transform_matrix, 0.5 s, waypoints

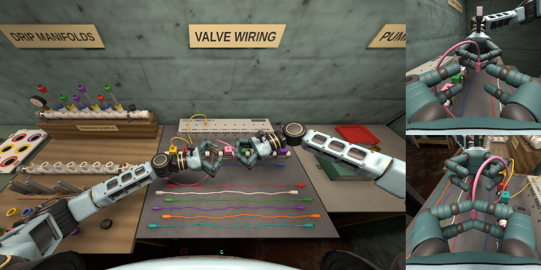R 408 -118 145, -15 89 -44, 99 17 0, 0, tips 19 -7 107, 19 7 107, -19 5 108, -19 -4 108. L 411 -73 159, 20 -98 1, -98 -20 0, 36, tips 19 26 111, 19 -26 111, -19 -26 111, -19 27 111. Base. Head 0 49. Camera 131 -1 591, 66 0 -75, 0 -100 0
right matrix: -0.078 0.986 -0.150 0.408 0.431 0.169 0.886 -0.118 0.899 0.005 -0.438 0.145; gripper: 0.000; thumb: 0.019 -0.007 0.107; index: 0.019 0.007 0.107; middle: -0.019 0.005 0.108; ring: -0.019 -0.004 0.108
left matrix: -0.003 -0.980 0.197 0.411 0.013 -0.197 -0.980 -0.073 1.000 0.000 0.013 0.159; gripper: 0.036; thumb: 0.019 0.026 0.111; index: 0.019 -0.026 0.111; middle: -0.019 -0.026 0.111; ring: -0.019 0.027 0.111
base: 0.000 0.000 0.000
head: -0.001 0.850

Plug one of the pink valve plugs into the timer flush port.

right matrix: -0.078 0.986 -0.150 0.408 0.431 0.169 0.886 -0.119 0.899 0.005 -0.438 0.144; thumb: 0.019 0.004 0.098; index: 0.019 -0.009 0.092; middle: -0.019 -0.013 0.091; ring: -0.019 0.013 0.091
left matrix: -0.026 -0.983 0.184 0.410 0.121 -0.185 -0.975 -0.130 0.992 -0.003 0.123 0.126; gripper: 0.009; thumb: 0.019 0.012 0.103; index: 0.019 -0.006 0.100; middle: -0.019 -0.007 0.100; ring: -0.019 0.006 0.100
